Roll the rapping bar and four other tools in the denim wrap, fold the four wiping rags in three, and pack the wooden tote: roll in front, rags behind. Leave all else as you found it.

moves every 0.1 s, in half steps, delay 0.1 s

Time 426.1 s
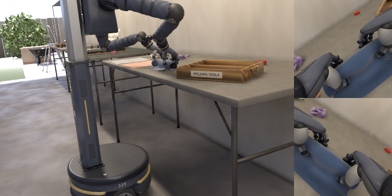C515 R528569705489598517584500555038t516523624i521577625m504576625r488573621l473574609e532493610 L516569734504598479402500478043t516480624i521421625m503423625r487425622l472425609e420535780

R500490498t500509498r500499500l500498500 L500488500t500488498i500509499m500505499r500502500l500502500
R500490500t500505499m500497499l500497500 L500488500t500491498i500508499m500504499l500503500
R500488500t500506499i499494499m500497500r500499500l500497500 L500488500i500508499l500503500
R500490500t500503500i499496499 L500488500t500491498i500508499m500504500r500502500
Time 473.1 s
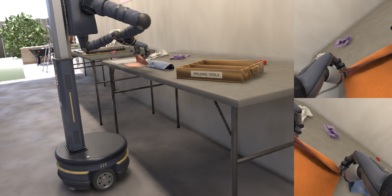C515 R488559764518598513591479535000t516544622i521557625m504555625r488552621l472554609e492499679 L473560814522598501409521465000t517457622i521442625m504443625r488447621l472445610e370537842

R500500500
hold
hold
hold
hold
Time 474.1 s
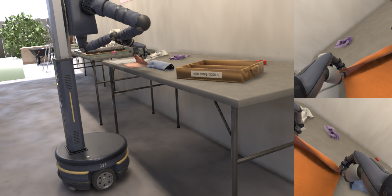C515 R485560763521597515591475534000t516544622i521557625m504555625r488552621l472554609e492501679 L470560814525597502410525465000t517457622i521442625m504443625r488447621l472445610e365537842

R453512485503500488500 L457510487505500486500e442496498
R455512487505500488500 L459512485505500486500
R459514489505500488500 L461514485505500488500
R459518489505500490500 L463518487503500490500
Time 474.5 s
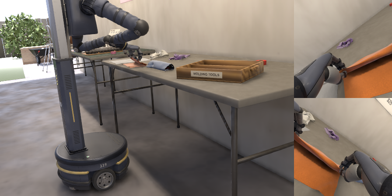C515 R476562761529594518588466533000t516545622i521557625m504555625r488552621l472554609e488508681 L461562811535594506413535466000t517457622i521442625m504443625r488447621l472445610e353536841

R461520489503500490500 L465520489503500492500
R465522491503500490500e470540498 L467520488503500492500
R471522492503500492500e463542487 L471520490503500492500
R477516494502500494500e469532484 L479516491504500494500
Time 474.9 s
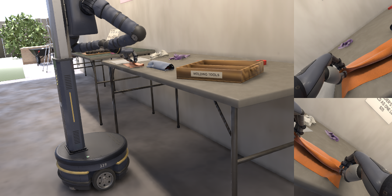C515 R468566759537591521585458532000t516545622i521557625m504555625r488552621l472554609e483516683 L454566808541591509415542467000t517457622i521442625m504443625r488447621l472445610e343535837

R486508495502500496500e479520489 L486510495502500496500
R494504498e490510495
L498502500
hold
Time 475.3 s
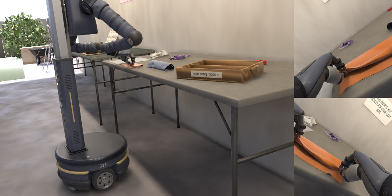C515 R464568758539589523584455532000t516545622i521557625m504555625r488552621l472554609e478521680 L451568807544589510417545468000t517457622i521442625m504443625r488447621l472445610e339534836

hold
hold
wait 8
R498500498500500498500 L498502498500500498500
R494500496e487510491 L494502496
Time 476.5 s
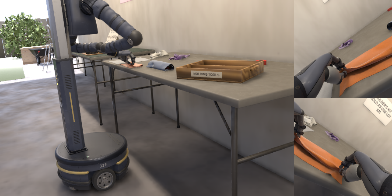C515 R465568758540589523583455532000t516545622i521557625m504555625r488552621l472554609e478521680 L451568807545589510417545468000t517457622i521442625m504443625r488447621l472445610e339534836

R490502497502500496500e481516485 L488504495502500496500
R488504495502500496500e479516487 L484502495
R490504495502500496500e481514489 L486504495502500496500
R494504498e485510489 L492502497
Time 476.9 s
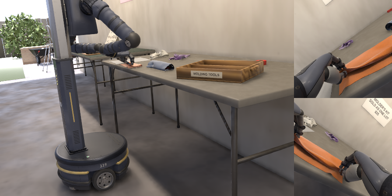C515 R463569757542588523582453531000t516545622i521557625m504555625r488552621l472554609e475524678 L448569806547588511418547468000t517457622i521442625m504443625r488447621l472445610e336534835

Re492506495
hold
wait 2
Rt501507498i499492498
R498498498t501506498i499493498m500498499e493504492
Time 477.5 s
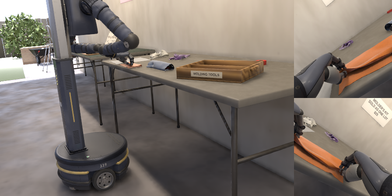C515 R462569757542587524582452531000t515545622i521557625m504555625r488552621l472554609e473525677 L448569806548587511418548469000t517457622i521442625m504443625r488447621l472445610e335533834

Rt501505498i499494498m500499499e487506487 L500498500t500492497i499508498r500499500l500499500
Rt500499500i500498499m500501500r500504500l500504500 L498496500t499499500i499504499m500500499r500496500l500496500
R498498500t500488502i500506500m500508501r500511500l499510500e487506489 Lt498511502i500495500m500493500r500489500l499491500
R496496500t500485502i500508500m500510501r500509500l500512500e485508485 L496496498t498514502i500493500m500491501r500489500l501492500
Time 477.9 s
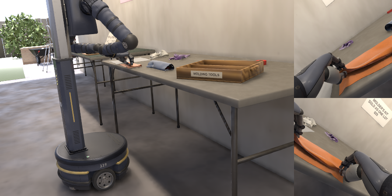C515 R462569757542587524582452531000t515543622i521557625m504556625r488554621l472556609e471526675 L448568806548587511418548469000t516458622i521443625m504443624r488445621l472443610e335533834

R492492497t500486502i500509501r500509500l500506500e485508485 L490494497500500502500t499515502i500491500m500492501r500491500l500491500
R487488493498500502500t500490501i500507500m500506500r500508500l501508500e485508487 L483490493t500510501i500493501m500494501r500494500l501492500
R485484493496500504500t500493500i500506500m500505500r500508500l500507500e483508485 L481484493498500504500t500507500i500494500m500495500r500494500l500492500
R486478495497500508500m500504500e481508481 L481478493497500508500
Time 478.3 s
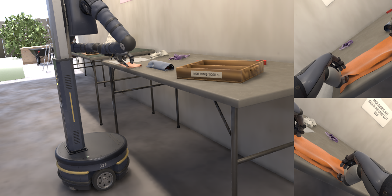C515 R460567756541588523583453532024t515527624i521566625m504566625r488567621l472568610e468528672 L445567805547588511418547469025t515474624i521433625m504433625r488433621l473431610e333532834

R490472497497500512500t500496500i500504500m500504500r500504500l500504500e487504485 L488472495495500512500t500503500i500497500m500497500r500496500l500496500
R498468500495500514500t500498500 L496468500495500514500
R508466503493500517500t500497500i500503500m500503500r500503500l500503500 L504464504493500517500t500503500i500497500m500497500r500498500l500497500
R514472505495500514500 L512462505493500519500
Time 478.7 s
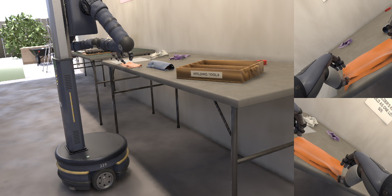C515 R458561755533592520586462533033t515523624i521571625m504571625r488572621l472573610e465528670 L443561804538592508414539467033t515477624i521429625m504429625r488428621l473426610e334532837

R508484503 L512468503495500516500r500499500
L506484500
R498500500
hold
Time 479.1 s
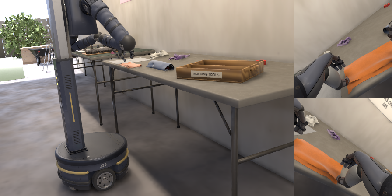C515 R460558756528594518588467534037t515521624i521573625m504573625r488573621l472575610e467527670 L444556805530595505411530466037t515479624i521427625m504427625r488427621l473425610e341534838

hold
R510498505498498502500t500495500i500504500m500505500r500504500l500505500 L511496507498500502500t500505500i500496500m500495500r500495500l500496500
R525492512496498506500t500496500m500504500l500504500 L521492515496498504500t500504500
R544486523495496510500t500496500i500504500m500504500r500504500l500505500 L534486526497496508500t500504500i500496500r500495500l500496500e549506516
